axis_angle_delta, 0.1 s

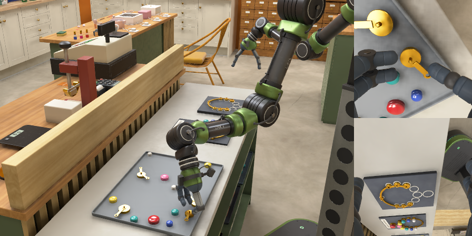R 700 -229 993, -14 22 -97, -84 -54 0, 126, tips 0 -75 146, 12 74 147, -12 74 147. L 43 731 850, 0 0 -100, -97 24 0, 34, tips 0 26 129, 12 -25 130, -12 -25 130. Base. Camera -712 1380 1608, 72 -57 -41, -62 -79 0

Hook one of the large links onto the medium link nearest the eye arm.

right position: 0.0 0.0 0.0; rotation: 0.99 0.10 0.04 0.1
left position: 0.1 0.1 -0.4; rotation: 0.10 -0.11 0.99 0.2; gripper: 3.4; thumb: 0.0 -0.1 0.0; index: 0.0 0.1 0.0; middle: 0.0 0.0 0.0
base: 0.0 0.0 0.0
